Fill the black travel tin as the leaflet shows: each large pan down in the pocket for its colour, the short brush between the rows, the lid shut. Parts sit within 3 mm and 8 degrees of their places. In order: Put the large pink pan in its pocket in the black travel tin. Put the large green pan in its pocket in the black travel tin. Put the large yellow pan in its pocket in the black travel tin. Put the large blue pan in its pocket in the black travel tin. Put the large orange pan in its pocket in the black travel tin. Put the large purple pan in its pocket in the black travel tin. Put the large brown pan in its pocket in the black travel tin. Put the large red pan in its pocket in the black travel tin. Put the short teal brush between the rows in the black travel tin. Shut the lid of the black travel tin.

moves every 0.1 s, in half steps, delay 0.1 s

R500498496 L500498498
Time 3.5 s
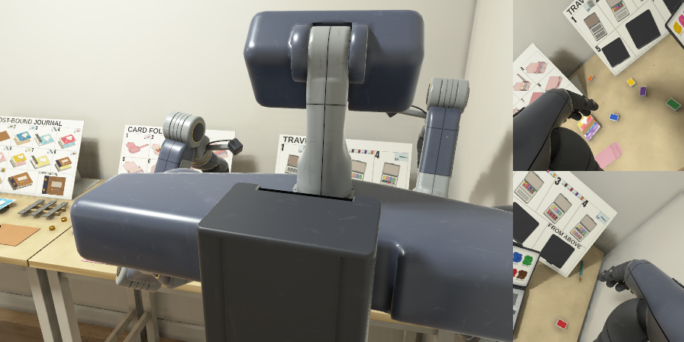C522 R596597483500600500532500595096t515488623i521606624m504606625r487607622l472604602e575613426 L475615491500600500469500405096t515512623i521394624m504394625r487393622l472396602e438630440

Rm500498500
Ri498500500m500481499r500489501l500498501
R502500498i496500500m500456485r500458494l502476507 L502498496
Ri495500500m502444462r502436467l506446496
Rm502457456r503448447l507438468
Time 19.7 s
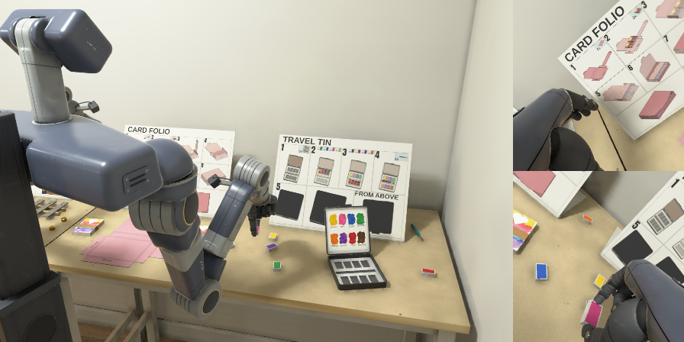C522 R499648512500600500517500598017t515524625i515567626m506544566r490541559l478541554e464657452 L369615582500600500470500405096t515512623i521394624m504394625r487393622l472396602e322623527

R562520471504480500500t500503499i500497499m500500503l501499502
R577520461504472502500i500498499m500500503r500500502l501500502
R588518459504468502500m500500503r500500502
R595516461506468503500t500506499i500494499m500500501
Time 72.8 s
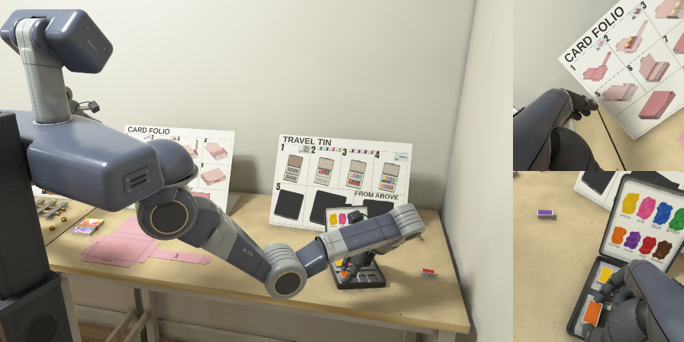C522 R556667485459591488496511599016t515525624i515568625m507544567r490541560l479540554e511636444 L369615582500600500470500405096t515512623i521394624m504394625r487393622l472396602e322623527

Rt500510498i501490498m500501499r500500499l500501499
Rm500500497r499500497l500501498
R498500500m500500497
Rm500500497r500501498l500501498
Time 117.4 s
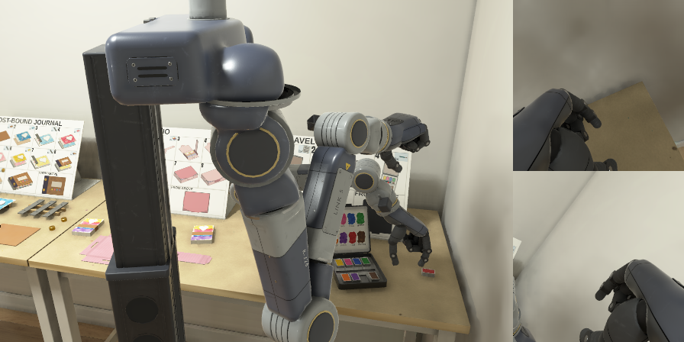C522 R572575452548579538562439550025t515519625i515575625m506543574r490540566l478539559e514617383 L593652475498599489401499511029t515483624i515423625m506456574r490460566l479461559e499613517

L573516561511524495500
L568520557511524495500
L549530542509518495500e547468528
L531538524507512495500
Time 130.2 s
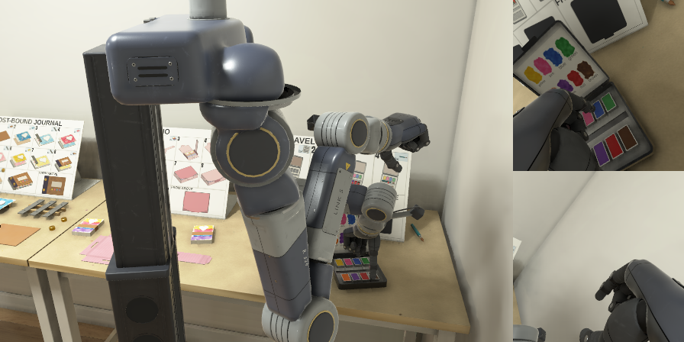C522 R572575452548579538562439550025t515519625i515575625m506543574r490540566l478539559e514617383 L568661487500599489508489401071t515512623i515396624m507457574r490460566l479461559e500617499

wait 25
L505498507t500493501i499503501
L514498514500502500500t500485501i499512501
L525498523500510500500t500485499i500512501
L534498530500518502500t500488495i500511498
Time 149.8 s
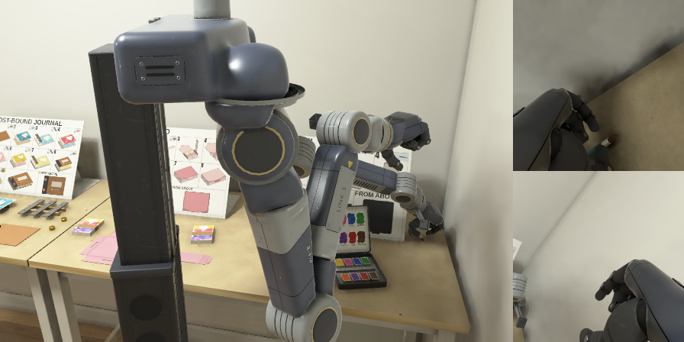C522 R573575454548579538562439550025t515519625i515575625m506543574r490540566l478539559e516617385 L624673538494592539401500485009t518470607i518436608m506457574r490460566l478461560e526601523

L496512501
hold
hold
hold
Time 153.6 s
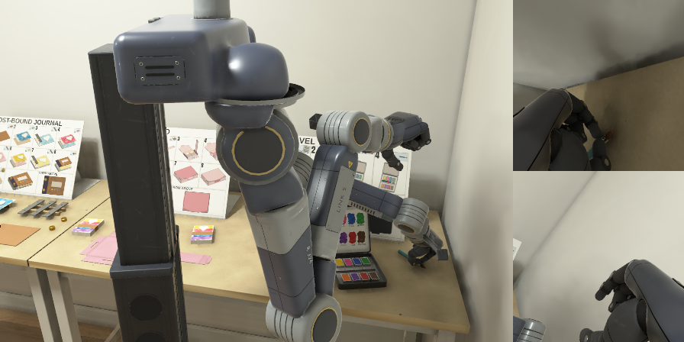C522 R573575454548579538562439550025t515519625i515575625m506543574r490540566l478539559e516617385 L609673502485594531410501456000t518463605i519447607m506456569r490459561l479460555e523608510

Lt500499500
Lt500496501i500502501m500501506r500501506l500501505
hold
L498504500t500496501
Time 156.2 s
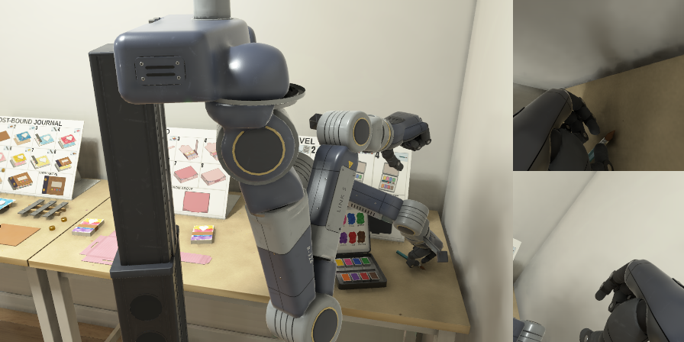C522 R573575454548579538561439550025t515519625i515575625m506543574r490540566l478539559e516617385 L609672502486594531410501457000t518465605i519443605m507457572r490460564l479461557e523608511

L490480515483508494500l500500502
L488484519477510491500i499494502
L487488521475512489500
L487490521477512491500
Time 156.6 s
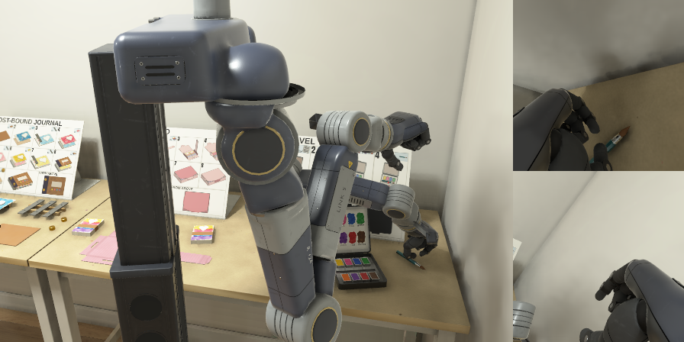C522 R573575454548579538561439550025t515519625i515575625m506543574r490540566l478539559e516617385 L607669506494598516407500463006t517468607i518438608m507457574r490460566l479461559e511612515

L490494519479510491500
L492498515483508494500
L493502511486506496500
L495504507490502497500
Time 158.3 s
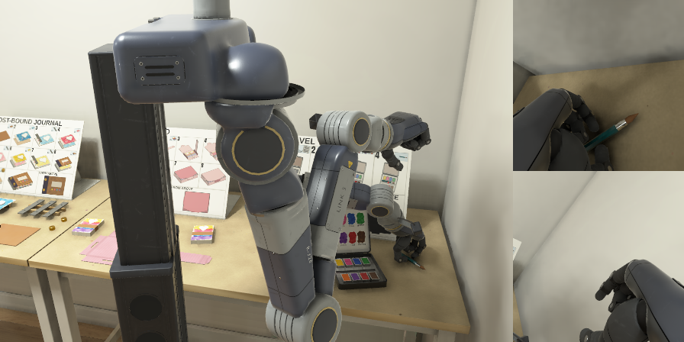C522 R573575454548579538562439550025t515519625i515575625m506543574r490540566l478539559e516617385 L604675509500600501412500453009t518470607i518436608m507457574r490460566l479461559e503615512

hold
hold
Lt499495500i500504501
hold
Li500504501
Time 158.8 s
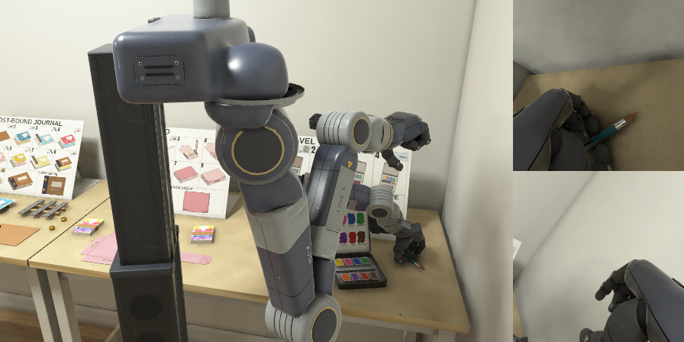C522 R573575454548579538561439550025t515519625i515575625m506543574r490540566l478539559e516617385 L604675509500600501412500453005t517467606i518438608m507457574r490460566l479461559e503615512

Lt500498500i500505500
Li501505500
Lt501499500i501505500
Lt500498500i500505500
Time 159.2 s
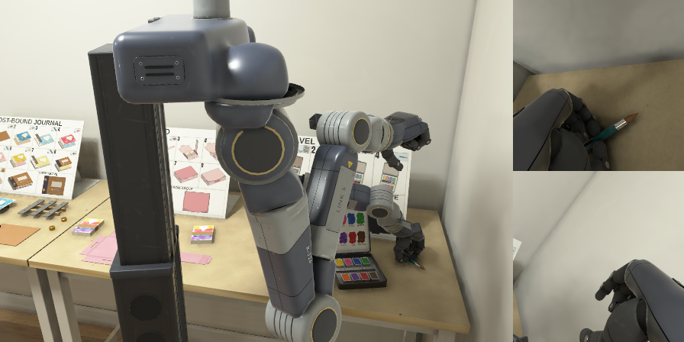C522 R573575454548579538562439550025t515519625i515575625m506543574r490540566l478539559e516617385 L604675509500600501412501453000t517465607i519443608m507457574r490460566l479461559e503615512

Lt500500499i500501499
Lm500500498r500500498l500500498
Lt500498498i500502499m500500497r500500497
L498496500l500500497
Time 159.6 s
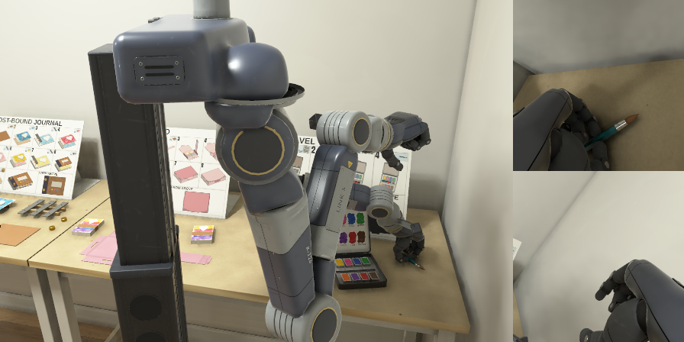C522 R573575454548579538562439550025t515519625i515575625m506543574r490540566l478539559e516617385 L604676509500600501412500453000t517465606i519444607m507457572r490460564l479461558e503615512

L498490500m500500497r500500497
L498484500l500499498
L494472497500496500500t501498500m500499498r500499498
L489460495500492500500e496500501
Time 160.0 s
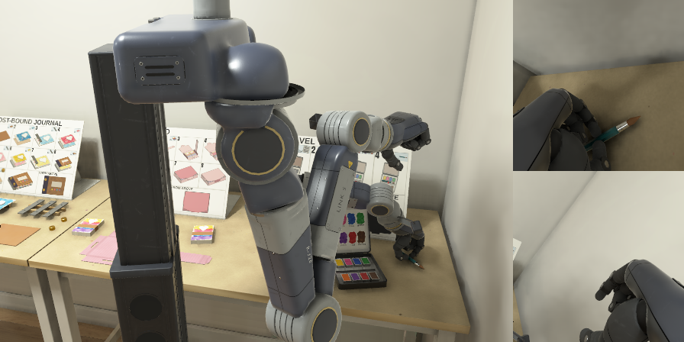C522 R573575454548579538562439550025t515519625i515575625m506543574r490540566l478539559e516617385 L604672509500600501412500452000t517464606i519444608m507457569r490460561l478460555e502615511

L479456491500484498500e490504497
L467460488500474498500i500502499
L460470485498468500500
L458478483498466500500
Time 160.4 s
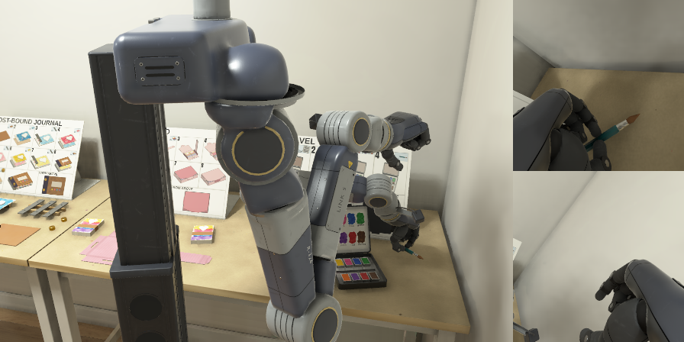C522 R573575454548579538561439550025t515519625i515575625m506543574r490540566l478539559e516617385 L598664507501600500422501437000t518464606i519444608m507456569r491459561l478460555e499617508

L456482484500464500500
L453486486500464500500
L453490486500464500500
L454492484500464500500
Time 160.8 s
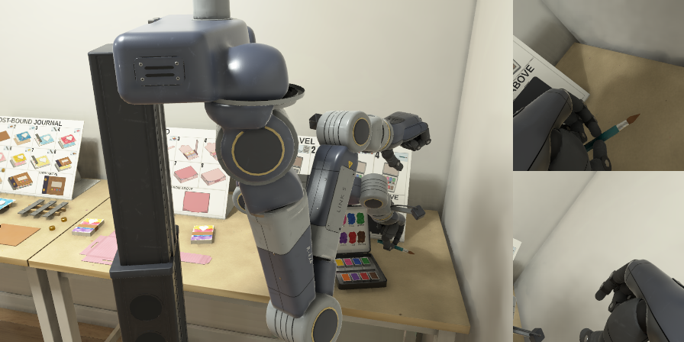C522 R573575454548579538562439550025t515519625i515575625m506543574r490540566l478539559e516617385 L588661504502600500443501418000t518464606i519444608m507456569r491459561l478460555e495618503

L456492484500464500500
L456494482500464500500
L456496482500464498500
L452498484498464498500
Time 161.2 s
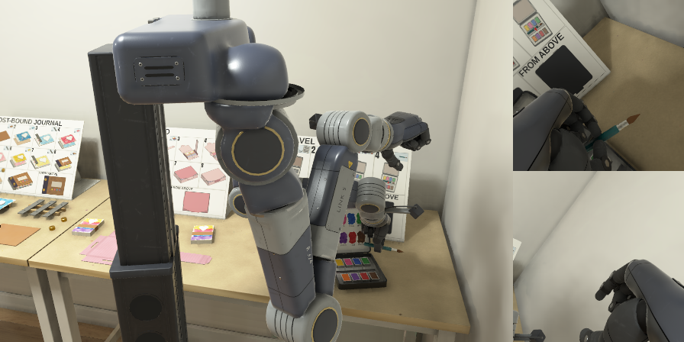C522 R573575454548579538562439550025t515519625i515575625m506543574r490540566l478539559e516617385 L578660500503600500468501405000t518464606i519444608m507456569r491459561l478460555e493619500

L451502486498464500500
L453504486500466500500
L455508486500468500500
L459512487500468500500
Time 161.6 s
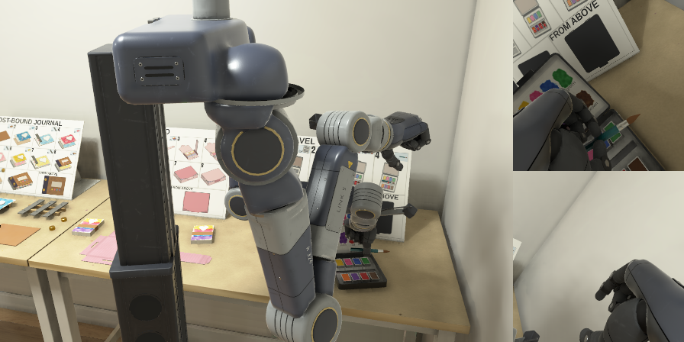C522 R573575454548579538561439550025t515519625i515575625m506543574r490540566l478539559e516617385 L568661497504600500494501400000t518464606i519444608m507456569r491459561l478460555e491619498

L465518488500472500500
L473526491500478500500
L481528494500486500500
L488522497500494500500
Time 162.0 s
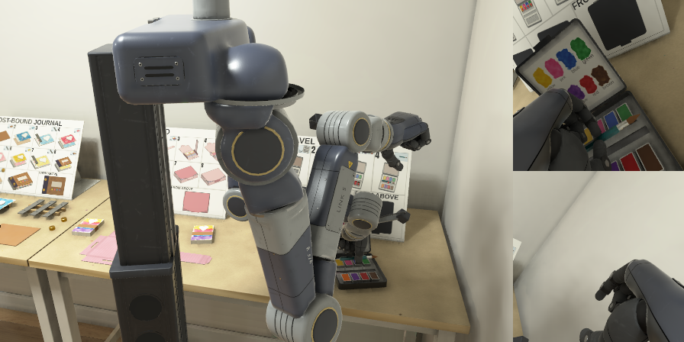C522 R573575454548579538562439550025t515519625i515575625m506543574r490540566l478539559e516617385 L562666495504600501511501401000t518464606i519444608m507456569r491459561l478460555e491619497

L494514497
hold
hold
hold
L498504500498504500500
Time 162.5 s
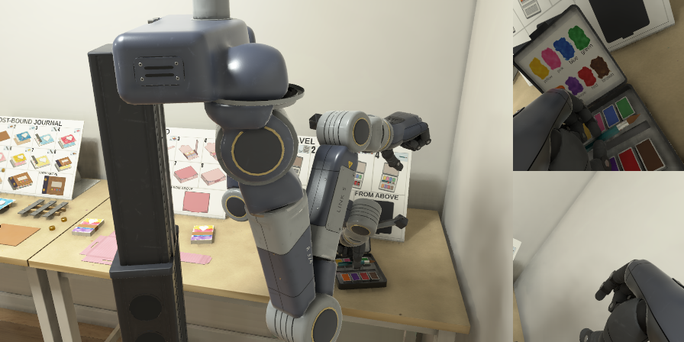C522 R573575454548579538561439550025t515519625i515575625m506543574r490540566l478539559e516617385 L561668495504600501511501401000t518464606i519444608m507456569r491459561l478460555e490619497

L496510500498508500500
L496514500
L498514500500502500500
L498510502500502500500t499499500i500503499
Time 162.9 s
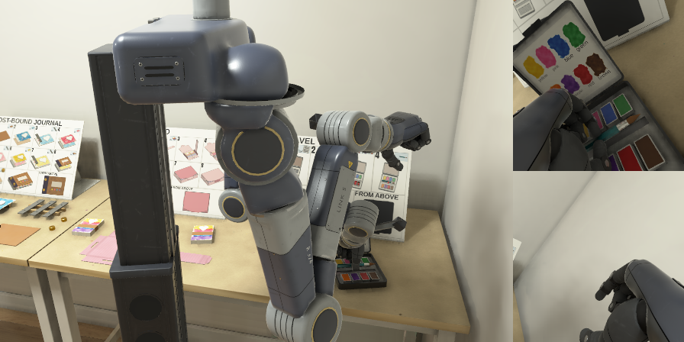C522 R573575454548579538561439550025t515519625i515575625m506543574r490540566l478539559e516617385 L561670494504600500508500400000t518464606i519444608m507456569r491459561l478460555e488619496

L498506502
hold
L498500500
hold
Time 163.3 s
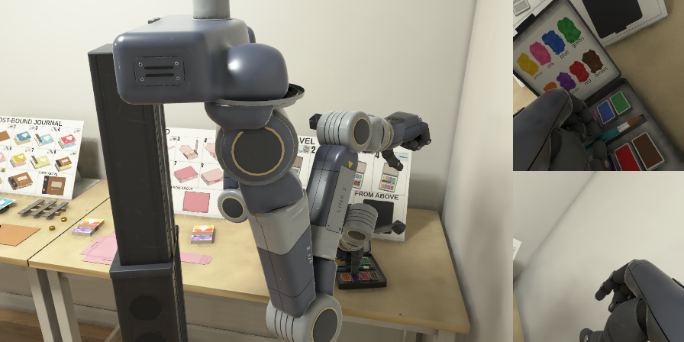C522 R573575454548579538562439550025t515519625i515575625m506543574r490540566l478539559e516617385 L561672495504600500507500400000t517465607i519445608m507456569r491459561l478460555e487619496

hold
Li500501499
Lt501500500i500501500
Lt500502500i500498500
Lt500504501i500497500
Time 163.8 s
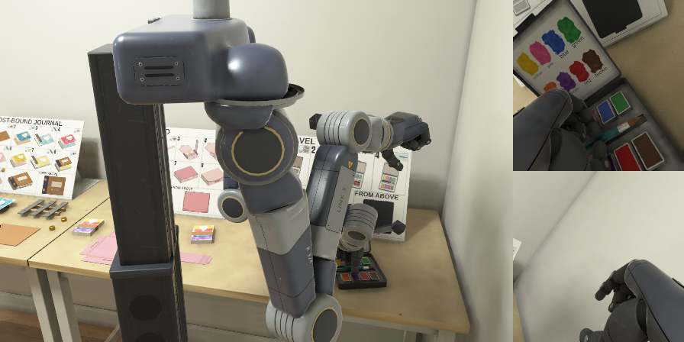C522 R573575454548579538562439550025t515519625i515575625m506543574r490540566l478539559e516617385 L561672495504600500507500400000t517465607i519445608m507456569r491459561l478460555e488619496

Lt500505501i500495500
Lt500502500i499495500m500500502r500500502l500500502
Lt500500499m500500504r500501503l500501502
Ll501501503
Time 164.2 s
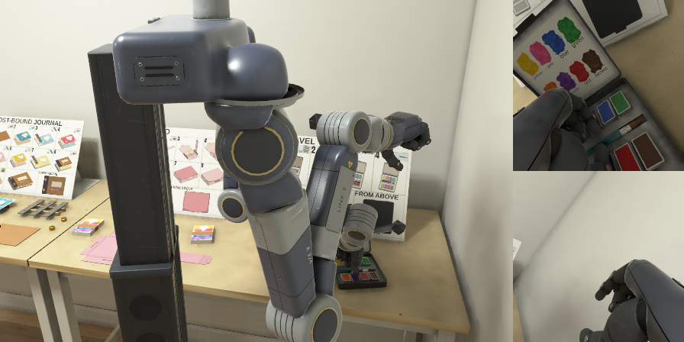C522 R573575454548579538562439550025t515519625i515575625m506543574r490540566l478539559e516617385 L561672495504600500507500400006t517468607i518440608m507456570r491459563l478460557e488619496

L498498500i499498500r500500502l500500502
L498494502l500500501
L498488502i499497500
L498482502
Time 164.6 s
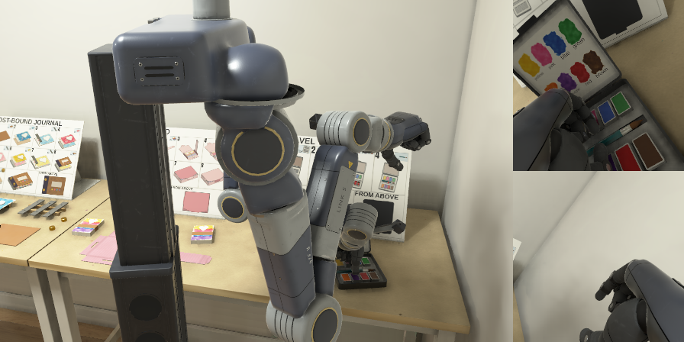C522 R573575454548579538562439550025t515519625i515575625m506543574r490540566l478539559e516617385 L561670495504600500507500400006t517468606i518439607m507456572r491459564l478461558e487619496

L500474502498502500500
L502466502496508500500i500500501
L505462505494516499500i500501500m499501501r500500501l501500501
L511466507490524499500
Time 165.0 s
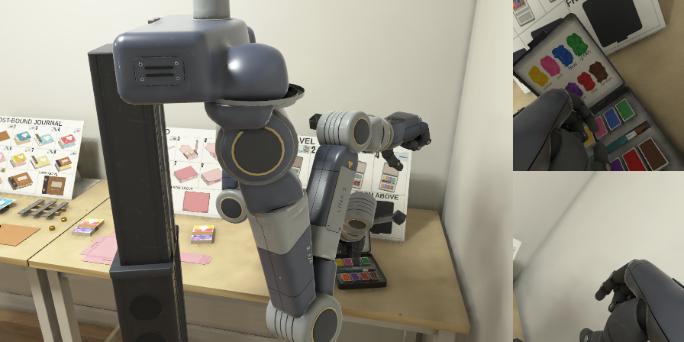C522 R573575454548579538561439550025t515519625i515575625m506543574r490540566l478539559e516617385 L562664495504600497500497400007t517468606i518437608m507456573r491459565l478461559e485619494

L515470510488530499500i500501500m500500501
L519472512488532499500i500501500m500500501
L519474512488532499500
L521476511488532499500
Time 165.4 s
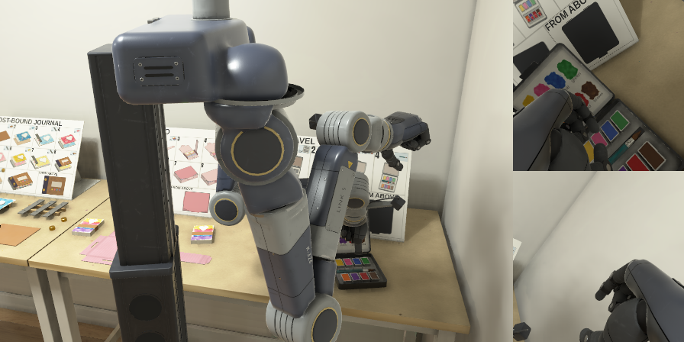C522 R573575454548579538561439550025t515519625i515575625m506543574r490540566l478539559e516617385 L566657497503599487477488403006t517468606i518438608m506457574r491459565l479461559e482619491

L521476511488532501500
L519476510488530501500
L517476510490526501500
L517476510492520501500
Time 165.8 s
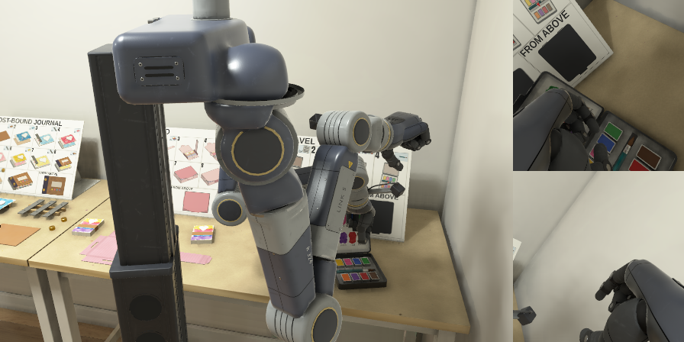C522 R573575454548579538562439550025t515519625i515575625m506543574r490540566l478539559e516617385 L571652499498597478456479413006t517468606i518438608m506457574r491459565l479461559e484619492

L515478508494514501500
L511480505498508502500
L506486503
L502492500
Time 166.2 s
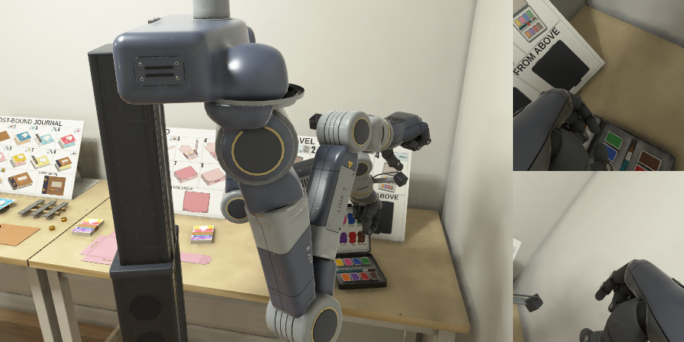C522 R573575454548579538562439550025t515519625i515575625m506543574r490540566l478539559e516617385 L574648501495597475450476417006t517468606i518438608m506457574r491459565l479461559e488619496

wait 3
L498500500
hold
L498502502
hold
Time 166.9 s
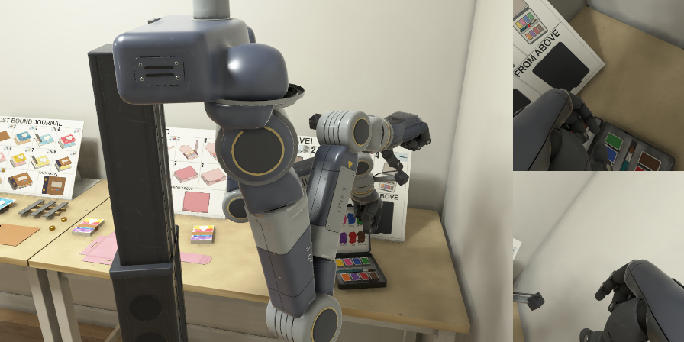C522 R573575454548579538562439550025t515519625i515575625m506543574r490540566l478539559e516617385 L574648501495597475450476416006t517468606i518438608m506457574r491459565l479461559e488619496

hold
hold
Rt500506499i500495500 L500490500500502500500
L502478502500504498500
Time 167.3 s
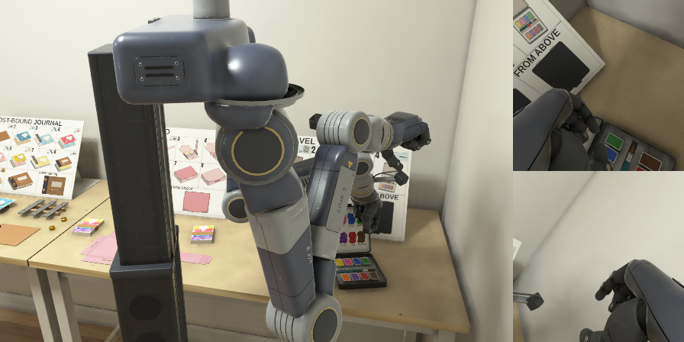C522 R573575454548579538561439550024t515520625i515574625m506543574r490540566l478539559e516617385 L574648501495597475450476417006t517468606i518438608m506457574r491459565l479461559e489619496

Rt500506500i500495500 L497464512505508495500
Rt500504500i500496500 L491452521509514491500
Ri500496499r500500499 L491444527514520488500
Ri500498500r500499500 L493442527518524484500
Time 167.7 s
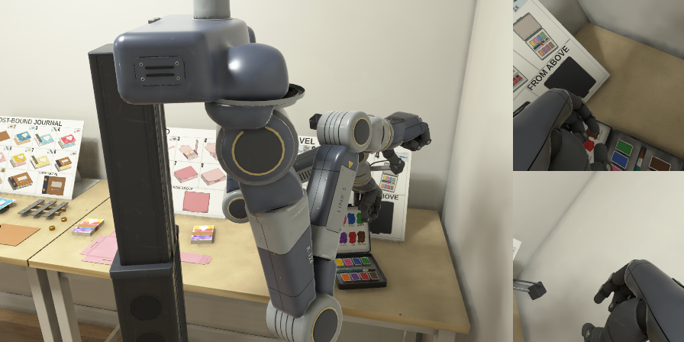C522 R573575454548579538561439550015t515526624i515568625m506543574r490540566l478539559e516617385 L573638506499598482440485421006t517468606i518438608m506457574r491459565l479461559e487619495

Rt500505499i500495499m500500499r500500499 L501440524520524482500
Rt499500500i500501500m500501500r500500501 L511436522519524480500
Ri500501500 L518436516519524480500
Rm500500501 L525434513519524478500
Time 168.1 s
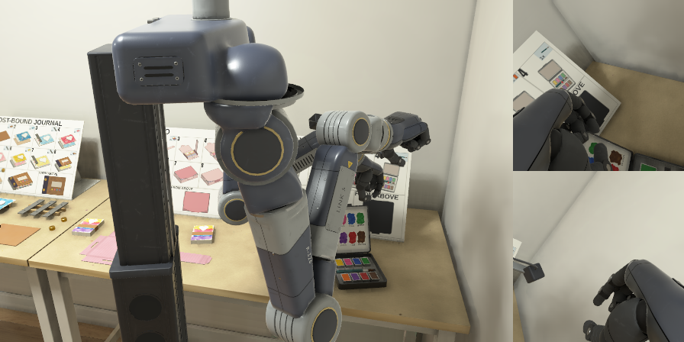C522 R573575454548579538562439550013t515527624i516567625m506544574r490540566l478539559e516617385 L576624511511599496426506433006t517468606i518438608m506457574r491459565l479461559e485619493

Rt500499500 L530434506519524478500
Rr500500499 L532436502519524480500
L533438496517524480500e517498526
L533442494517524478500
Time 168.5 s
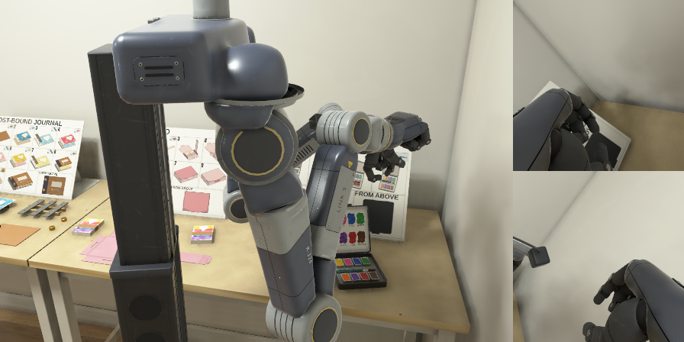C522 R573575454548579538562439550014t515526624i516568625m506543575r490540566l478539559e516617385 L584610512527596506417526450006t517468606i518438608m506457574r491459565l479461559e489619497

L529446492517526478500
L526450487517526480500
L524454487514524482500
L520458488512522481500
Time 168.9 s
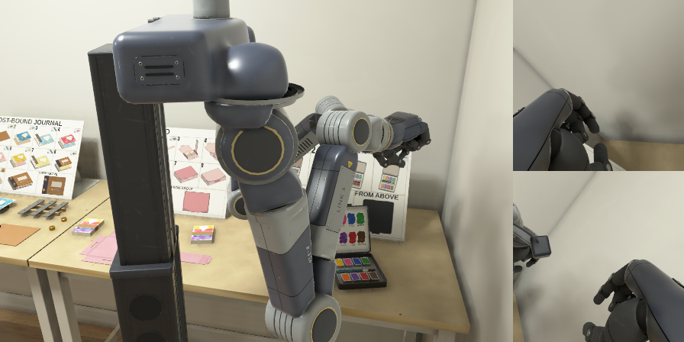C522 R573575454548579538561439550014t515526624i516568625m506543575r490540566l478539559e516617385 L591599510542590511415544471006t517468606i518438608m506457574r491459565l479461559e491619500

L515462490508518485500
L513464492505514489500
L509470495505510493500
R498500500 L504478499
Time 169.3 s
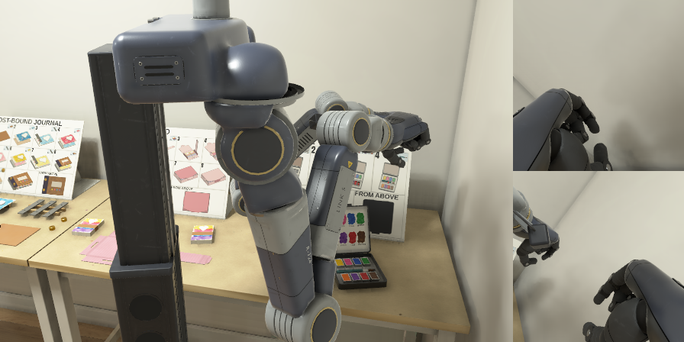C522 R573575454548579538561439550014t515526624i516568625m506543575r490540566l478539559e516617385 L595591509551585511416552483006t517468606i518438608m506457574r491459565l479461559e494618503

R497506506 L500486498
R494516513500498500500
R487534525498494502500 L498498500
R482552534498488502500
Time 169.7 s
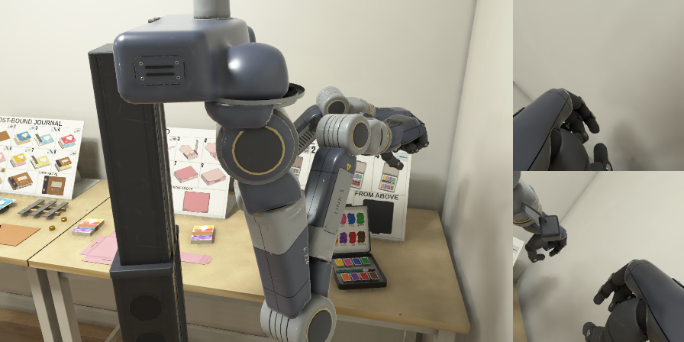C522 R572579457546580538561440552014t515526624i516568625m506543575r490540566l478539559e512618385 L595589508551585510416552483006t517468606i518438608m506457574r491459565l479461559e495617505

R479572542496480503500
R478584546496472503500
R480586550496468503500
R483584554496466503500
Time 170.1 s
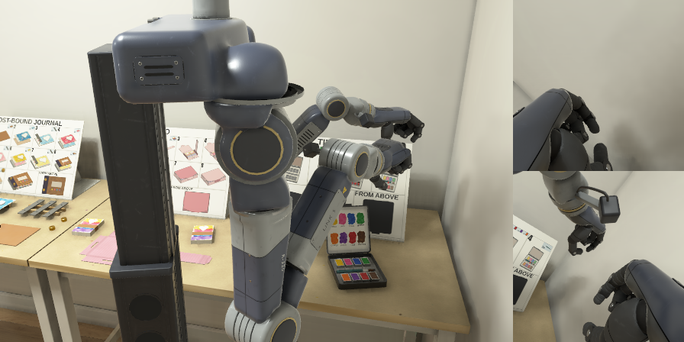C522 R568597468536583543551444565014t515526624i516568625m506543575r490540566l478539559e498619384 L595589509551585511417552483006t517468606i518438608m506457574r491459565l479461559e495617505

R487582559496464503500
R490582561496464503500
R494578568496464503500
R493572576496464501500
